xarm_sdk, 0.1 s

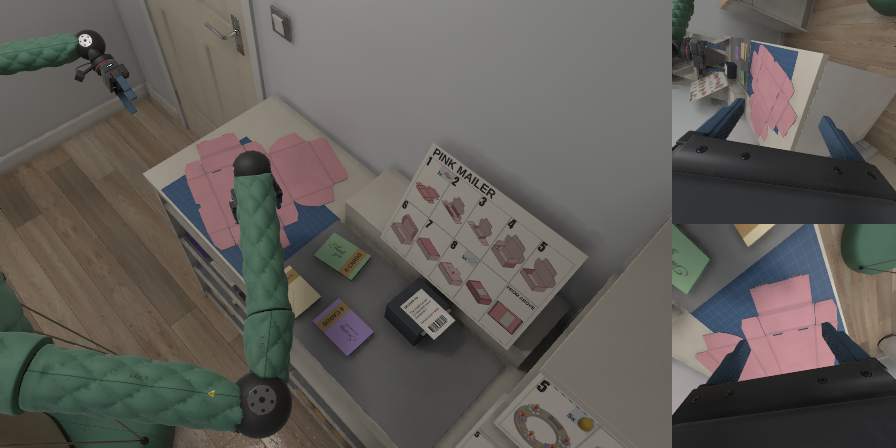R 742 -207 159, 5 16 -99, -96 29 0, 100. L 709 371 161, 0 -85 -53, 0 53 -85, 104. Base. Camera 364 -914 1253, 38 41 -83, 73 -68 0
right.set_servo_cartesian([742.0, -207.0, 159.5, 179.9, 9.8, -107.1])
right.set_gripper_position(773)
left.set_servo_cartesian([708.8, 371.5, 161.4, -121.9, 0.3, 180.0])
left.set_gripper_position(805)
base.move(0.0, 0.0, 0.0)

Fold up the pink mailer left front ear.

right.set_servo_cartesian([741.7, -206.1, 115.2, 180.0, 9.9, -107.1])
left.set_servo_cartesian([705.5, 380.8, 161.6, -122.0, 0.1, 179.9])
left.set_gripper_position(496)
base.move(-0.1, 0.2, 0.0)
